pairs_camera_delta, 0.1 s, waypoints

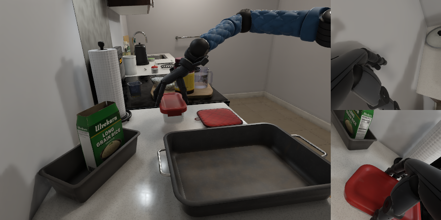R 26 -32 723, 2 95 31, -100 5 -8, 95, tips 16 -8 123, 29 105 124, 6 103 125, -18 103 121. L 406 -157 28, 5 92 39, 63 -33 70, 96, tips 17 13 122, 29 -106 123, 6 -107 125, -18 -107 121. Camera 351, -5 -92 -39

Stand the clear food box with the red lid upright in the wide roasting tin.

R: position x=+20 y=-23 z=-60 rotation rx=-0.1 ry=-0.5 rz=-0.1 grip=-14 thumb thumb_x=+2 thumb_y=+38 thumb_z=+3 index index_x=-1 index_y=-22 index_z=+5 middle middle_x=+0 middle_y=-14 middle_z=+1 ring ring_x=+1 ring_y=-8 ring_z=+2 | L: position x=+0 y=+0 z=+0 rotation rx=+0.0 ry=+0.0 rz=+0.1
